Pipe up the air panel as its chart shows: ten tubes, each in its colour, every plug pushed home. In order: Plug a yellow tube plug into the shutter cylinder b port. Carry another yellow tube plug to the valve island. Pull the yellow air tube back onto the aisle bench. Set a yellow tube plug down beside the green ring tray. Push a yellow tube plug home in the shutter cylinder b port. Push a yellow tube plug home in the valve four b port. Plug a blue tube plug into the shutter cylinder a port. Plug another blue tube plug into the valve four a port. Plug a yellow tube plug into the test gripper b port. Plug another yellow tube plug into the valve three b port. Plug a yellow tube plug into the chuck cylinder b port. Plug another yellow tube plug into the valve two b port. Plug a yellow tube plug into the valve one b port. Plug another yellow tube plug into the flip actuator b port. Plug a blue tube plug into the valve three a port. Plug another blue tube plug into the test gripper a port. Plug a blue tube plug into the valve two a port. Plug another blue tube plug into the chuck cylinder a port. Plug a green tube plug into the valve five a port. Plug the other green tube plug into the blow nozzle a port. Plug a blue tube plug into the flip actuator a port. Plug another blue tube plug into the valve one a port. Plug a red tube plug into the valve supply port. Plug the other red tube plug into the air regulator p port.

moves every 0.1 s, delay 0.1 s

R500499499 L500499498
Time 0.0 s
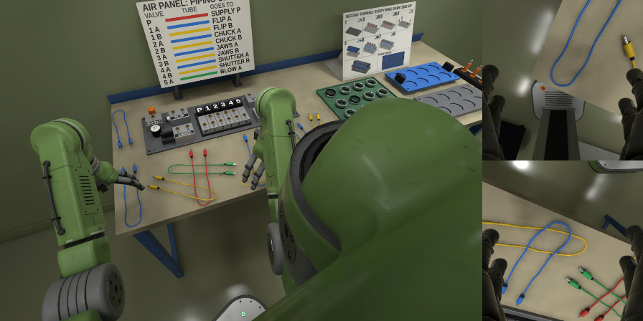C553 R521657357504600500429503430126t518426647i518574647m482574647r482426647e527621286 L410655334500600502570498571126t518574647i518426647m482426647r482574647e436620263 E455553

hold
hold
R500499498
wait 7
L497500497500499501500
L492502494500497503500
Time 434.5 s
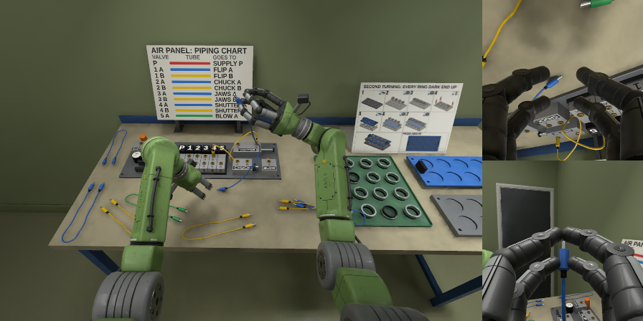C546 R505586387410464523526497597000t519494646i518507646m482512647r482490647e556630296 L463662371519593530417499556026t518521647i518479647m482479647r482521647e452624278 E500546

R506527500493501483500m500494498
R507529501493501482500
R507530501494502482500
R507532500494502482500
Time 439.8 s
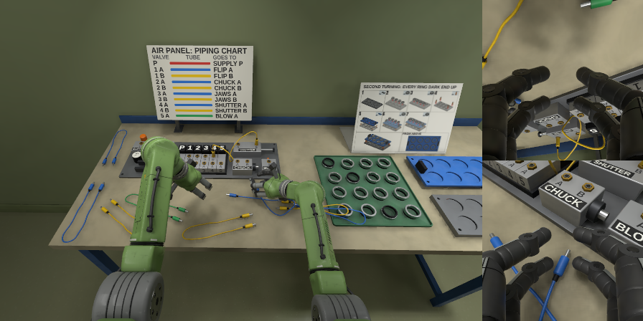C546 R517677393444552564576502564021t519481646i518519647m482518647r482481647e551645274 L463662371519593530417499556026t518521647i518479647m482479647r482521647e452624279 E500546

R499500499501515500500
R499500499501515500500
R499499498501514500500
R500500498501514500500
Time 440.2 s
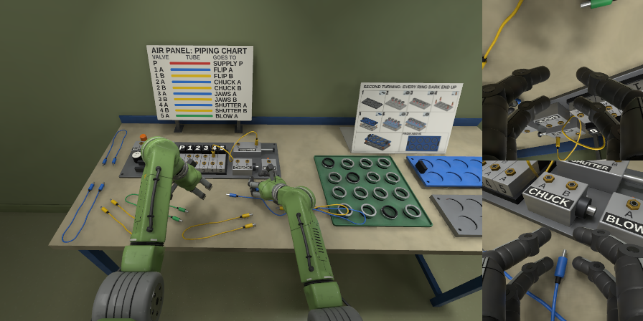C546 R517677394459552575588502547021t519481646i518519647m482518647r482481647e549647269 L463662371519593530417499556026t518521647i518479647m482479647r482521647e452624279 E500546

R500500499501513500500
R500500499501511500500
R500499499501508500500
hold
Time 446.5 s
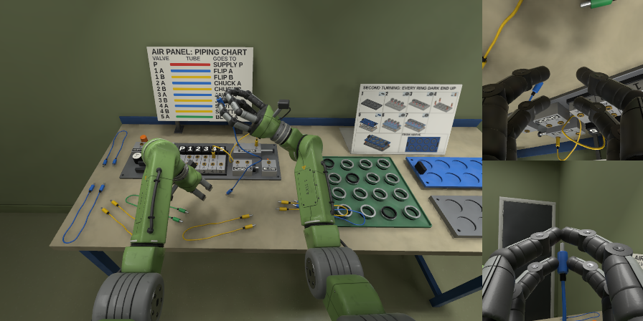C546 R492582384417448520526495596000t519493646i518505646m482512647r482488647e548632294 L463663371519593530417499556026t518521647i518479647m482479647r482521647e452624278 E500546

R495482498507501517500
R495485498506501516500
R496488498504501513500
R498491498503501509500
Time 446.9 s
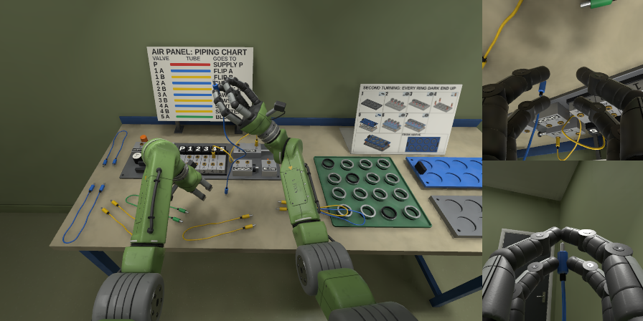C546 R491574384432428515529492595000t519493646i518505646m482512647r482488647e544631296 L463663371519593530417499556026t518521647i518479647m482479647r482521647e452624278 E500546

R499495498
hold
hold
hold
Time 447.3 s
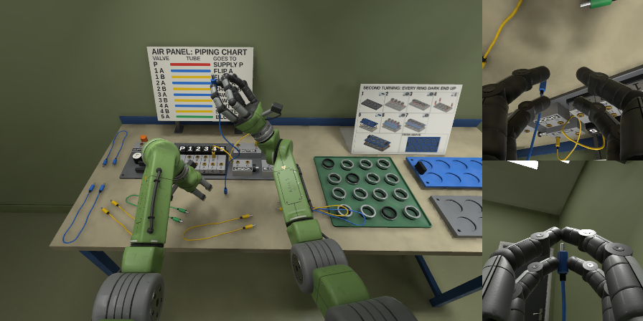C546 R490572383438422513530492595000t519493646i518505646m482512647r482488647e542630297 L463663371519593530417499556026t518521647i518479647m482479647r482521647e453624278 E500546

hold
hold
hold
L503503499t500499500m500501500r500499500
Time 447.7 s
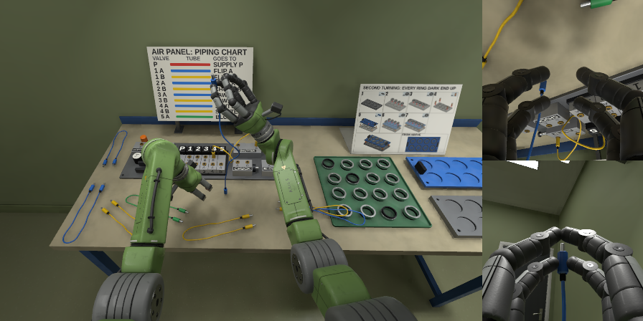C546 R490572383438422513530492595000t519493646i518505646m482512647r482488647e542630297 L463663371519593530417499556026t518521647i518479647m482479647r482521647e452624278 E500546

L507507500501499500500i500501500
L512511500500498500500
L515514500500497500500m500501500
L515515501
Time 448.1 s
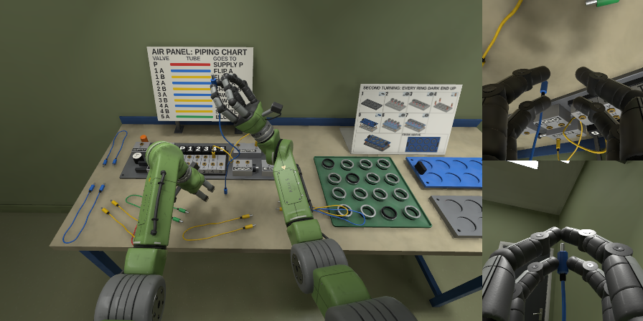C546 R490572383438422513530492595000t519493646i518505646m482512647r482488647e542630297 L465666371519593531416499555025t518520647i518479646m482479647r482520647e453625278 E500546

L514515501500498500500
L513513500501498500500
L513513500501497500500
L513513500
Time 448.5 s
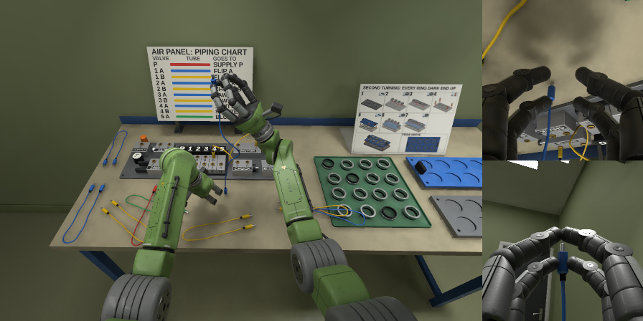C546 R490572383438422513530492595000t519493646i518505646m482512647r482488647e542630297 L471673372518593531415499552024t518520647i518480646m482480647r482520647e455627277 E500546

L513513501500498500500
L511511500500498500500
L509508500500498500500
L505504499
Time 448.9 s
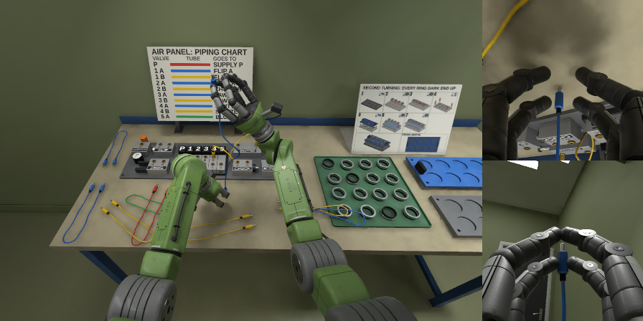C546 R490572383438422513530492595000t519493646i518505646m482512646r482488647e542630297 L476678372516593532413499549024t518520647i518480646m482480647r482520647e457629278 E500546

hold
hold
hold
L502502504497500503500t500498500i500502500m500501500r500499500
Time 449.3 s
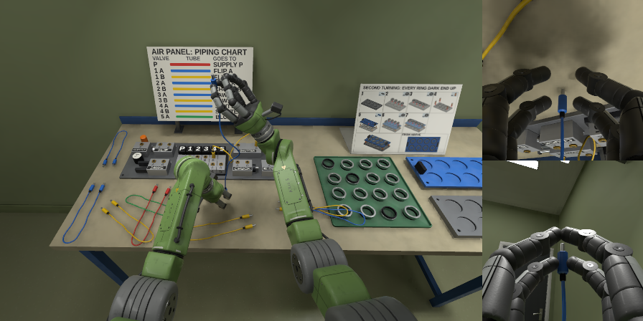C546 R490572383438422513530492595000t519493646i518505646m482512646r482488647e542630297 L477680372516593532413499548024t518520647i518480646m482480647r482520647e458629277 E500546

L505505509493500505500t500496499i500505499m500505499r500495499
L507505512493500505500t500499500i500501500m500501500r500499500
L507504511496500503500
L507502510
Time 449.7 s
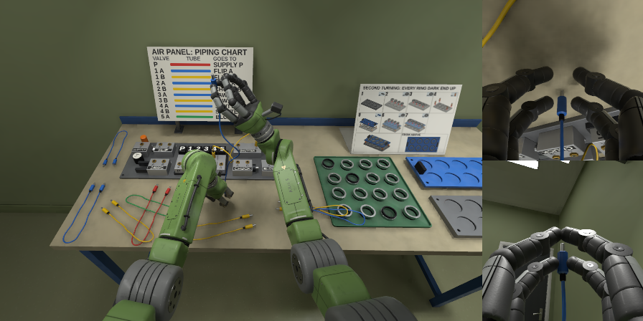C546 R490572384438422513530492595000t519493646i518505646m482512646r482488647e542630297 L479681376512596525413498549019t518518646i518483646m482483646r482517646e460626285 E500546

L506500509
L504499505500500500500
hold
hold
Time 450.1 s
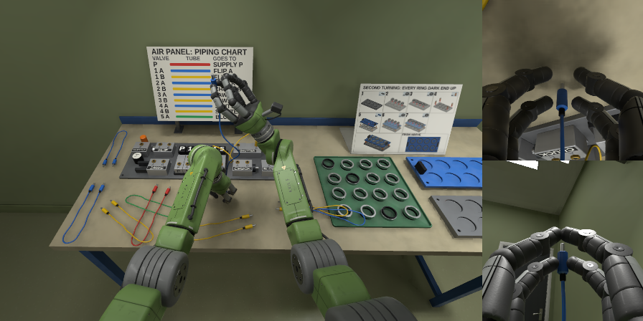C546 R490572383438422513530492595000t519493646i518505646m482512646r482488647e542630296 L481682379510597523413498549021t518518647i518481646m482482647r482518647e462624290 E500546

hold
L500500500
L500501500t500497500i500502500m500503500r500497500
Lt500495500i500504500m500505500r500495500
Lt500495500i500504500
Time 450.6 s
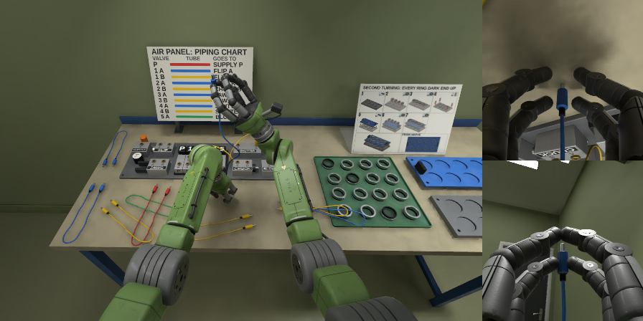C546 R490572383438422513530492595000t519493646i518505646m482512646r482488647e542630296 L481683380510597523413498549020t518518647i518482646m482482647r482518647e462623290 E500546

Lt500495500i500505500m500505500r500495500
Lt500495500i500505500m500505500r500495500
Lt500495500i500505500m500505500r500495500
Lt500495500i500505500m500500499r500500499
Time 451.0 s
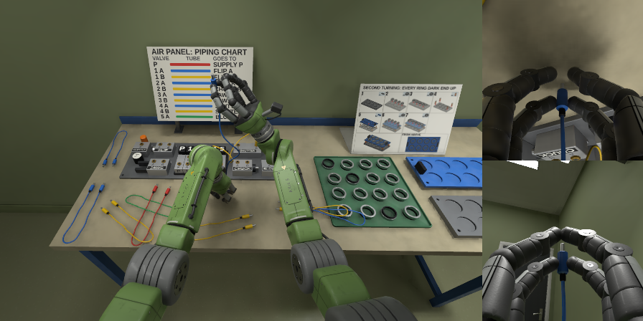C546 R490572383438422513530492595000t519493646i518505646m482512646r482488647e542630296 L481683380510597523413498549008t518511647i518487646m482487647r482513647e462624290 E500546

Lt500495500i500505500m500500499r500500499
Lt500496500i500505500
Lt500499500i500501500m500502500r500498500
Lt500496498i500505497m500507498r500493498
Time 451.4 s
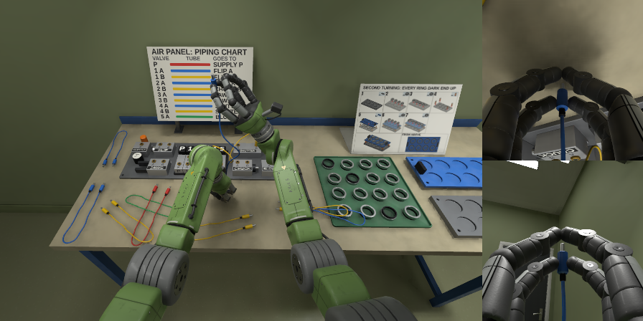C546 R490572383438422513530492595000t519493646i518505646m482512646r482488647e542630296 L481683380510597523413498549000t518506647i518492647m482487647r482514647e462624290 E500546

Lt500496497i500506496m500508497r500492497
Lt500495497i500507497m500508497r500492497
Lt500495498
hold
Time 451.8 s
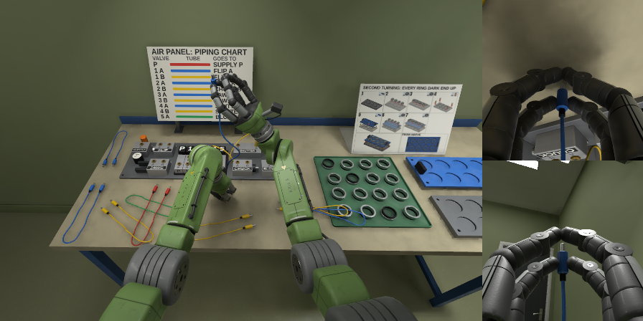C546 R490572383438422513530492595000t519493646i518505646m482512646r482488647e542630296 L481683380510597523413498549000t518505646i518493646m482488647r482512646e462623290 E500546

R502502499501502498500
R504505500501504494500
R505508501502506489500
R506510501503508486500
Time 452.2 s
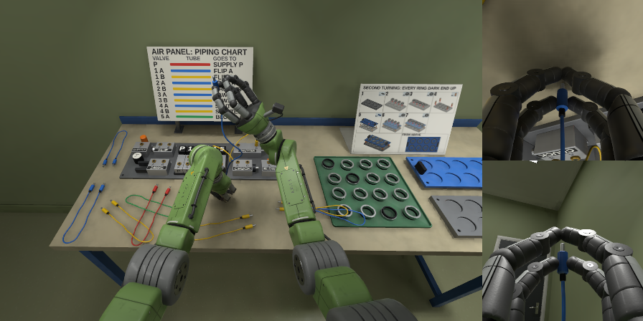C546 R491573384435426515533490594000t519493646i518505646m482512646r482488647e543631296 L481683380510597523413498549000t518505646i518492646m482488647r482512646e462623290 E500546

R507512501503509485500
R506513501503509484500
R506512502504509483500
R506512502505509483500
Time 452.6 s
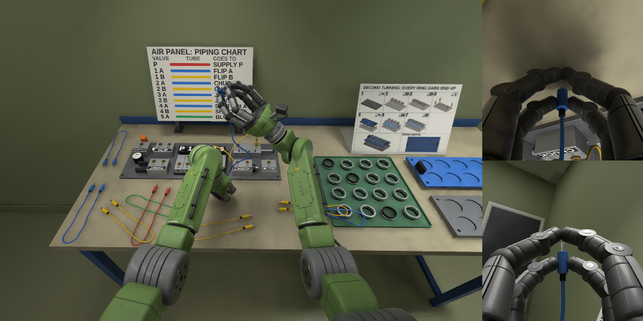C546 R493579385422441521541477588000t519493646i518505646m482512646r482488647e547632294 L481683380510597523413498549000t518505646i518492646m482488647r482512646e462624290 E500546

R507512502506508484500
R506512501506508484500
R506512501506508484500
R505512501507508483500
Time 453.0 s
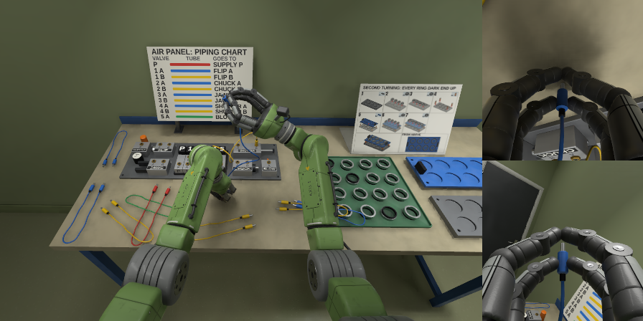C546 R495585387413458527544460580000t519493646i518505646m482511646r482488647e550633292 L481683380510597523413498549000t518505646i518492646m482488647r482512646e462623290 E500546

R505512502508508483500m500495498 L499497499
R504512502508507484500 L499495498
R504512501508507485500 L499494498500499500500
R504511501509506485500 L499495498
